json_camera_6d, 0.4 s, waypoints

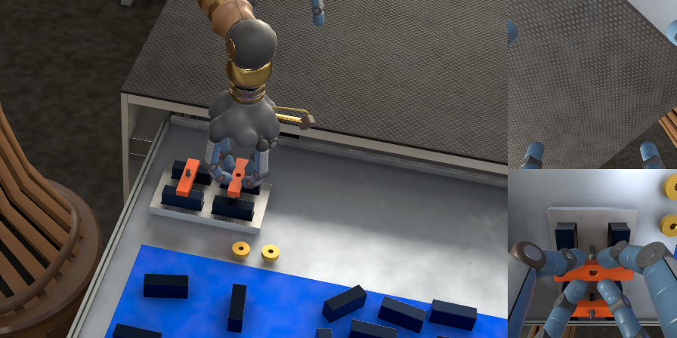R -27 6 1554, -8 73 67, -82 33 -46, 29, tips 0 -24 178, 23 -2 178, -2 24 178, -25 2 178. L 20 -321 1640, -9 73 68, -33 62 -71, 195, tips 0 110 179, 110 0 179, 0 -110 179, -110 0 179. Camera 1147, 8 -73 -68
{"right": {"position": [-0.027, 0.006, 1.554], "rotation": [0.561, 0.593, -0.577, -0.823, 0.330, -0.462], "gripper": 0.029, "thumb": [0.000, -0.024, 0.178], "index": [0.023, -0.002, 0.178], "middle": [-0.002, 0.024, 0.178], "ring": [-0.025, 0.002, 0.178]}, "left": {"position": [0.020, -0.321, 1.640], "rotation": [0.941, 0.284, -0.186, -0.328, 0.620, -0.713], "gripper": 0.195, "thumb": [0.000, 0.110, 0.179], "index": [0.110, 0.000, 0.179], "middle": [0.000, -0.110, 0.179], "ring": [-0.110, 0.000, 0.179]}}

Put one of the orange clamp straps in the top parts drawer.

{"right": {"position": [-0.027, 0.004, 1.552], "rotation": [0.562, 0.593, -0.577, -0.823, 0.331, -0.462], "gripper": 0.013, "thumb": [-0.001, -0.014, 0.173], "index": [0.012, 0.006, 0.172], "middle": [0.006, 0.013, 0.173], "ring": [-0.012, -0.008, 0.171]}, "left": {"position": [0.020, -0.321, 1.640], "rotation": [0.941, 0.283, -0.186, -0.328, 0.621, -0.712], "gripper": 0.195, "thumb": [0.000, 0.110, 0.179], "index": [0.110, 0.000, 0.179], "middle": [0.000, -0.110, 0.179], "ring": [-0.110, 0.000, 0.179]}}
